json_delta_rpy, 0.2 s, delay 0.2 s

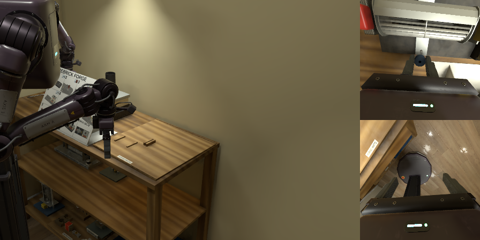R 288 -106 187, 0 0 -100, 0 -100 0, 110. L 86 750 94, 0 0 -100, 64 -77 0, 26. Base. Camera 284 -1176 776, 22 89 -41, 98 -21 6

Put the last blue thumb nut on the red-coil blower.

{"left": {"position": {"x": 3.3, "y": 1.3, "z": -1.7}, "grip": 0.00}}
